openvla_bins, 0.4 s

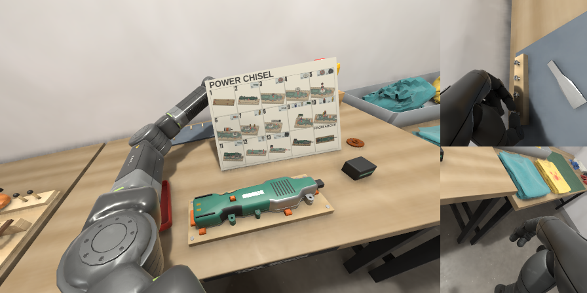R 426 190 53, 14 77 62, 72 -51 47, 68, tips 15 5 124, 24 88 125, 6 88 125, -10 40 66, -21 39 59. L 46 -152 769, -8 58 81, -76 49 -43, 0, tips 18 -36 106, 19 -56 107, 7 -43 69, -10 -40 61, -21 -39 55. Base. Head 49 31. Camera 393, -15 -77 -62

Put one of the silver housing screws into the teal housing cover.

128 128 128 128 128 128 182 128 128 128 128 128 128 128 128 128 128 128 128 128 128 128 128 127 128 128 128 128 1 128 128 128 128 129 128 128 127 127 128 127 127 128 127 127 128 128 128 128 128
